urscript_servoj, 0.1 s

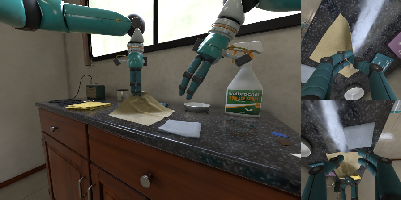R joints 112 29 -56 83 90 -82 -103, 508 139 920, -1 44 -90, -100 -1 1, 34, tips 0 -26 145, 12 25 147, -12 25 146. L joints 112 89 -74 102 -85 89 74, 535 353 909, 11 7 -99, 82 56 14, 0, tips 0 1 141, 12 -4 144, -12 -6 145. Torso joints 360. Head 33 8. Camera 170 51 942, 83 54 -14, 55 -84 0
servoj([1.9606, 0.5039, -0.9761, 1.4493, 1.5709, -1.4326, -1.8024]) # right
rq_move(187) # right
set_thumb([0.000, -0.026, 0.145]) # right
set_index([0.012, 0.025, 0.147]) # right
set_middle([-0.012, 0.025, 0.146]) # right
servoj([1.9498, 1.5559, -1.2834, 1.7826, -1.4825, 1.5541, 1.2890]) # left
rq_move(255) # left
set_thumb([0.000, 0.001, 0.141]) # left
set_index([0.012, -0.004, 0.144]) # left
set_middle([-0.012, -0.006, 0.145]) # left
set_torso([0.360])
set_head([0.5777, 0.1387])

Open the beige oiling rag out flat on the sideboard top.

set_middle([-0.012, 0.024, 0.146]) # right
servoj([1.9586, 1.5856, -1.2739, 1.9766, -1.5430, 1.5536, 1.4995]) # left
set_thumb([0.000, -0.015, 0.130]) # left
set_index([0.012, 0.010, 0.137]) # left
set_middle([-0.012, 0.012, 0.136]) # left
